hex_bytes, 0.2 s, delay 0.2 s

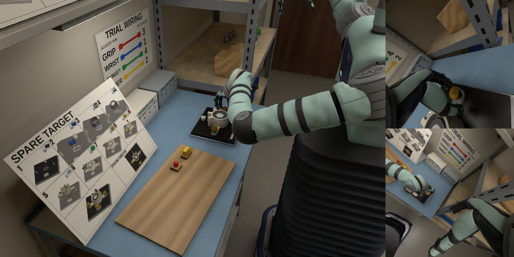R 348 279 1018, 30 94 -18, -81 35 47, 81, tips 13 -10 103, 18 89 104, 3 90 105. L 125 667 999, 1 100 -1, 55 -1 -83, 41, tips 13 -12 105, 20 -66 106, 5 -66 105. Base. Camera 712, 0 61 79, 100 0 0

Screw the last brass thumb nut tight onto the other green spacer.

8047FD8008008008000008008008008008008008008008007FB8007FD80D7FE7E67D3800800800800800800800800800800800800
